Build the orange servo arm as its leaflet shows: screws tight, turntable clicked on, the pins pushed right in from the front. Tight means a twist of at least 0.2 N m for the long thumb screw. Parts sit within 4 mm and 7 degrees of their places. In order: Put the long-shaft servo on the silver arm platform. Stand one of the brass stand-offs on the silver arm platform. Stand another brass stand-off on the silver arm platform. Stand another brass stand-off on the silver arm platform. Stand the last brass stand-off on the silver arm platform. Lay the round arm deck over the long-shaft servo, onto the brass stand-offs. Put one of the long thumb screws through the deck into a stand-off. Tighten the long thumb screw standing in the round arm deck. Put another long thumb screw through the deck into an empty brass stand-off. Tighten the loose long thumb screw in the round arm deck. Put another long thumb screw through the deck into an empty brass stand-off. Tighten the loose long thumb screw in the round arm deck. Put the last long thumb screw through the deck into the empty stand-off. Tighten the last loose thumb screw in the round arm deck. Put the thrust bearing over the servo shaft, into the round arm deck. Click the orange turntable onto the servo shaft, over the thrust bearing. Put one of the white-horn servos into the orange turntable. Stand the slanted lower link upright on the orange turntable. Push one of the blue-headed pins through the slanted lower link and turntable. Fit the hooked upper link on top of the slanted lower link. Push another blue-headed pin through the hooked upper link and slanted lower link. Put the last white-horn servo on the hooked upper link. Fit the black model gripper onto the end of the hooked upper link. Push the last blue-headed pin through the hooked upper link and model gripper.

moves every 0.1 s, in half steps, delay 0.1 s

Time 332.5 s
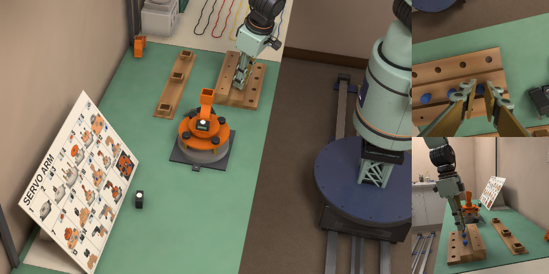C545 R540814637485599509447500415019e599623642

R500448500
R500434500
R500428500
R499424502
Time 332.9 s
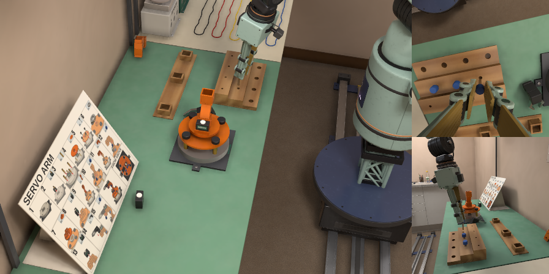C545 R540801637485598509447499415019e611616645

R499422502
R500428500500502500500
R500438496497506501500
R501458491493512503500
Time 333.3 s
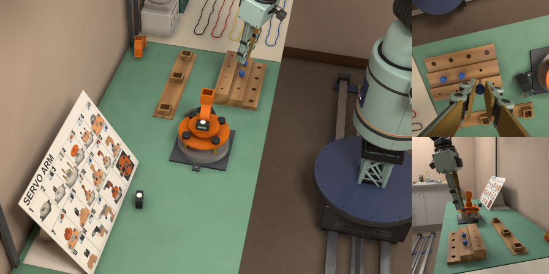C545 R540785637484598508445498416019e624609649

R500476486490518505500
R497494482486526507500
R500504478483530508500
R499508476482530510500
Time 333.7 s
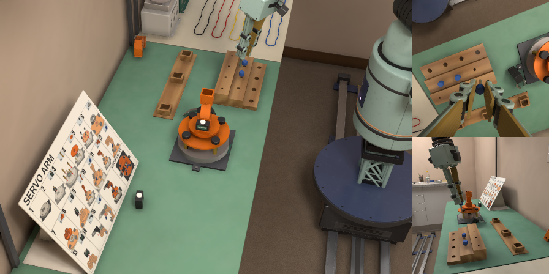C545 R540782633480598502431488428019e628608650

R499508476481530511500
R500508478480530509500
R500510478480532509500
R500510478481532507500
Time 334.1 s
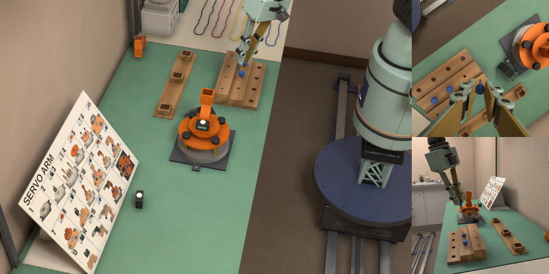C545 R540784628473596495418474449019e629607650

R499510476481530507500
R499508476481530507500
R500506474483532508500
R500506474483532508500
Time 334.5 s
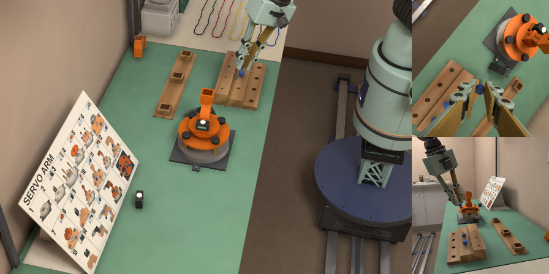C545 R539786622466593490410464475019e629607649

R500506474483532508500
R501506472481532507500
R503506469483532508500
R500508471483530508500
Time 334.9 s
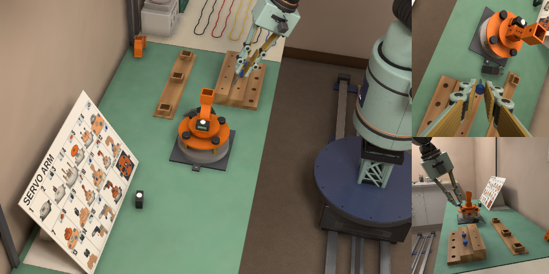C545 R539788617457590487410457502019e628608646

R498508470484528506500
R499504480488518504500
hold
hold
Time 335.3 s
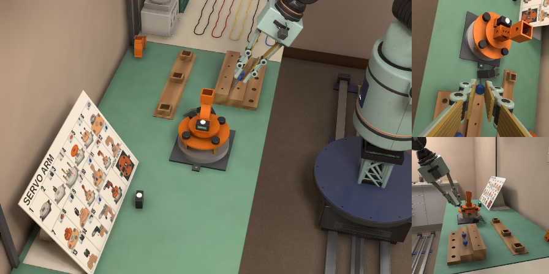C545 R539789613452587486413455519019e626609643

hold
hold
hold
R500504488493514503500
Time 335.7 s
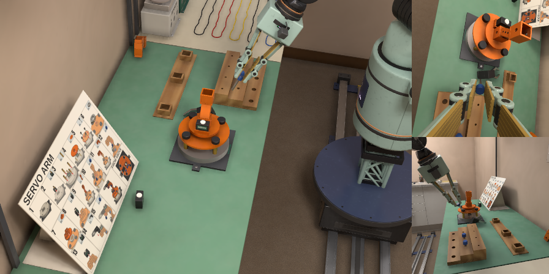C545 R539789613452587486413455518019e626609643

R502510475487528506500
R502512471485532509500
R501510472482532510500
R498508470482530510500
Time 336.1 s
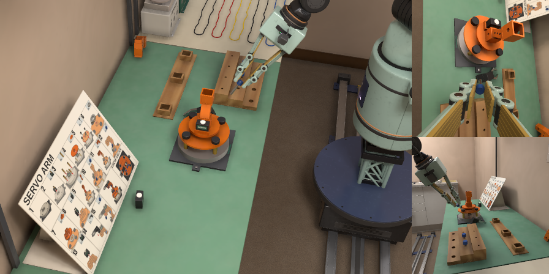C545 R539791608445583488422454543019e624611636

R495510468482530510500
R496510469482530510500
R501510469482530512500
R499512468484530514500
